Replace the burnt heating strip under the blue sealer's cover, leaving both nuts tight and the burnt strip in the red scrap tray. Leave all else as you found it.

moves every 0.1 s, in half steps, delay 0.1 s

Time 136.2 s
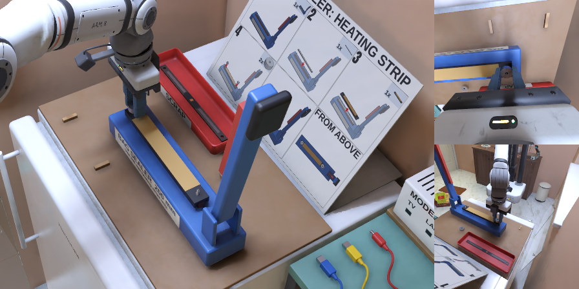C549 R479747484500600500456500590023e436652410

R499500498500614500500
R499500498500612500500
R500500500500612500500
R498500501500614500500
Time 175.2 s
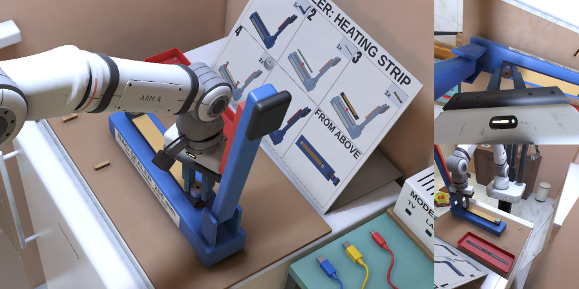C549 R509747437501600497423503564025e444644387

R498500501501606494500
R498500501502606496500
R498500501501606497500
R498500501501606497500
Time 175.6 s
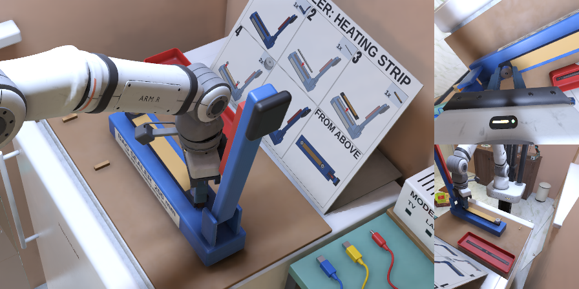C549 R509747437502600497489503599025e444644387

R498500501502606496500
R497500502502606496500
R497500502502606496500
R498500501502604496500
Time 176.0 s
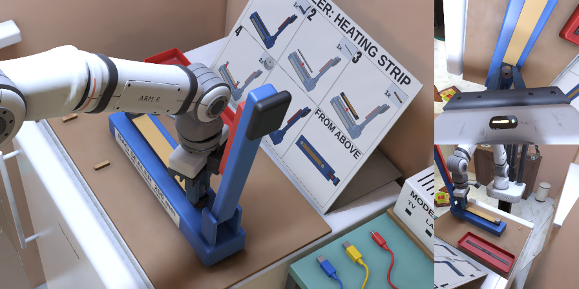C549 R508747437502600497561501580024e444644387

R498498501502604496500
R500498500503606498500
R500498500502606496500
R500500500501606494500
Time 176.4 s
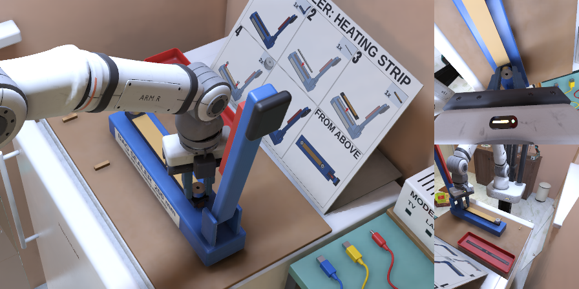C549 R508747437501600497599500516023e444644387

R500500500503606493500
R500500500503600493500
R500498500501564494500
R499498498501526497500
